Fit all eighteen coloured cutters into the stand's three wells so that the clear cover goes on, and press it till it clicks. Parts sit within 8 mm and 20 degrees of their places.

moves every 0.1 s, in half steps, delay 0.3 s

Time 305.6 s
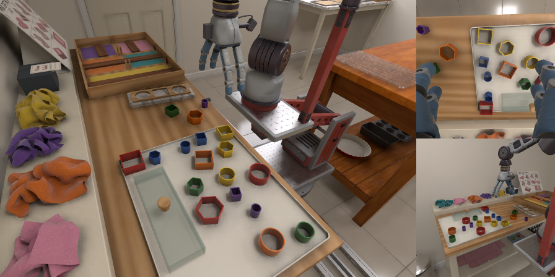C540 R513567398500600500547500412126t518426647i518574647m482574647r482426647e566472470

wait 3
R500502500e498488495
Re497480492
Re496474489
Re495472487
Re495468487
Re494466484
Re493464481
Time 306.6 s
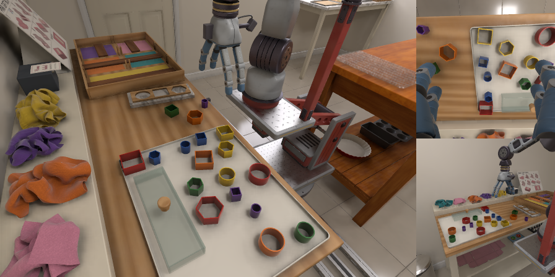C540 R513567398500600500547500412126t518426647i518574647m482574647r482426647e565469469

R498502499e492460479
Re490460478
Re490460478
Re492462479
Re492464479
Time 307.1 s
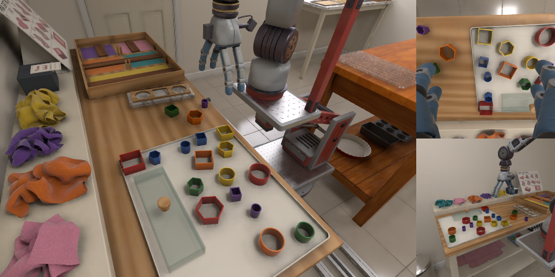C540 R513567398500600500547500412126t518426647i518574647m482574647r482426647e564459464

R500500500e490466478
Re490466478
Re490466478
Re490468478
R500498500e492470479
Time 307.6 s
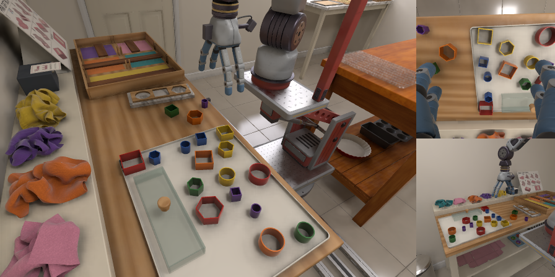C540 R513567398500600500547500412126t518426647i518574647m482574647r482426647e561449458

Re493476481
Re495482487
R502500501e496486489
Re498490495
hold
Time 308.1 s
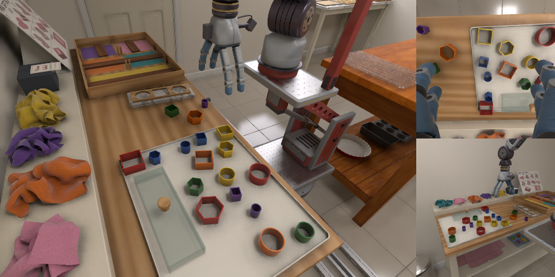C540 R513567398500600500547500412126t518426647i518574647m482574647r482426647e559441452

hold
hold
hold
hold
B500502500
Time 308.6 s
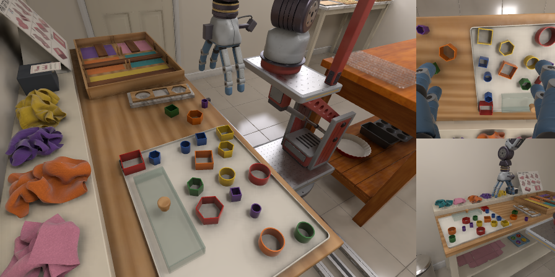C540 R513567398500600500547500412126t518426647i518574647m482574647r482426647e558440450

B500512500
B500528500
B500543500
B500549500
B500546500
B500535500
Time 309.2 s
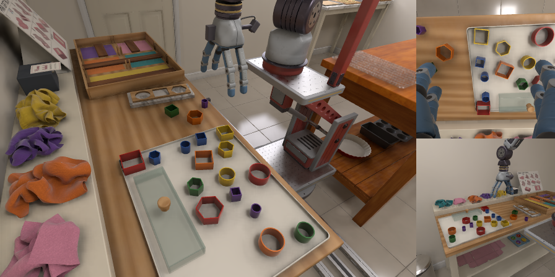C540 R515567394500600500547500412126t518426647i518574647m482574647r482426647e560439446

B500519500
hold
hold
hold
hold
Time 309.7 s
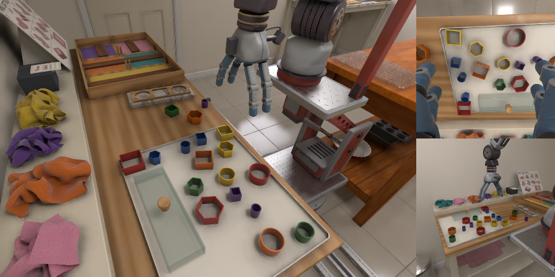C540 R525567376500600500547500412126t518426647i518574647m482574647r482426647e570439428

hold
R495500520500512500500t500501500
R489500543500530500500t500504500i500496500m500496500r500504500
R477500578500554500500t500507500i500493500m500493500r500507500
R469502605500574500500t500509500i500490500m500490500r500510500
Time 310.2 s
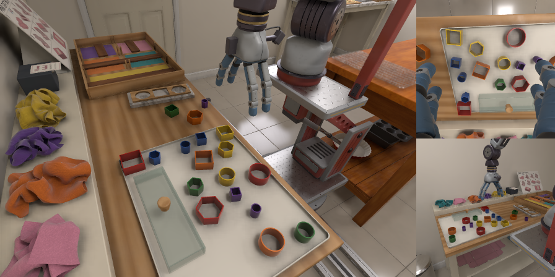C540 R525567376500600500547500412126t518426647i518574647m482574647r482426647e570439429

R464506624500586500500t500510500i500490500m500490500r500510500
R462518630502590501500t500508500i500489500m500489500r500510500
R463542633502592501500t500507500i500489500m500489500r500511500
R463570633502594501500t500505500i500489500m500489500r500511500
R462604634502594501500t500506500i500489500m500489500r500511500
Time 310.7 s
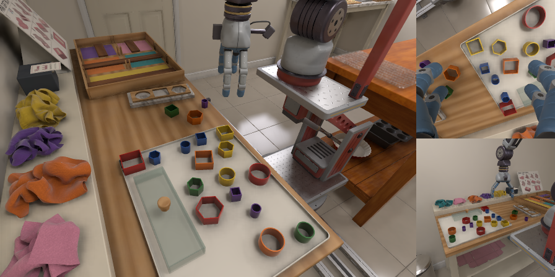C540 R519567398500600499497499400110t518437647i518563647m482563647r482437647e571437438

R462626634503592499500t500506500i500489500m500489500r500511500
R463624631503590499500t500508500i500489500m500489500r500511500
R468606620502584501500t500508500i500489500m500489500r500511500
R475576592503564504500t500509500i500489500m500489500r500511500
R483548560504542502500t500509500i500488500m500488500r500512500
